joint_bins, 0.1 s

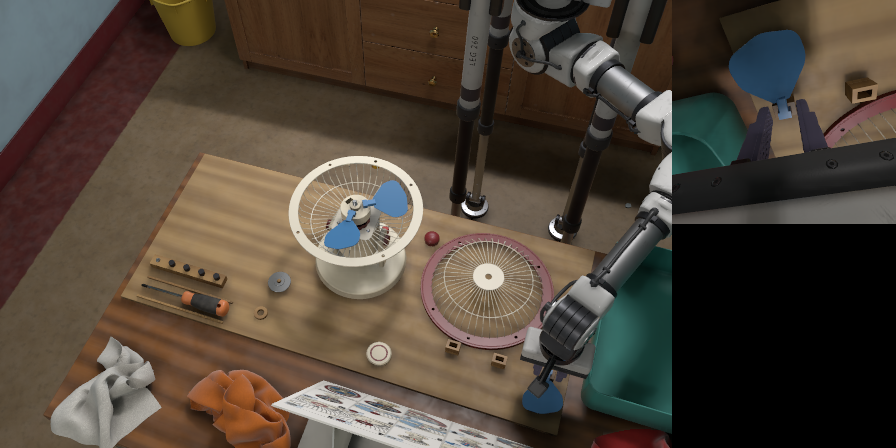R joints -57 99 107 84 -102 -78 -25, 781 170 51, -6 0 -100, 2 -100 0, 28. Torso joints 686. Base. Camera 1351 94 1297, -49 -27 -83, -37 93 -8

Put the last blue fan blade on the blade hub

128 128 128 127 127 128 129 0 128 128 128 128
